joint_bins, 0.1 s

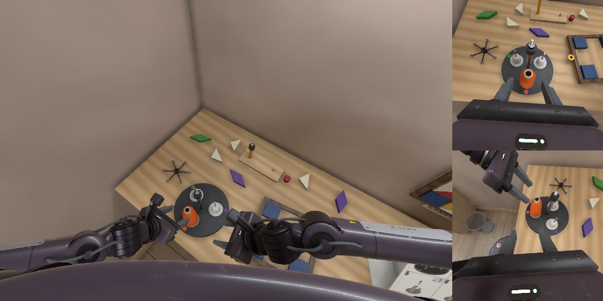R joints 41 50 -96 129 -19 -38 -128, 268 29 215, 21 60 -77, 95 -32 1, 47. L joints 5 74 -72 126 11 -31 -129, 325 179 158, 53 -32 -78, -51 -86 0, 59. Torso joints 930. Base. Camera 125 7 830, 57 5 -82, 8 -100 0

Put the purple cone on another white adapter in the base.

128 129 128 128 129 128 127 108 128 128 128 128 129 127 127 137 128 127 125 127
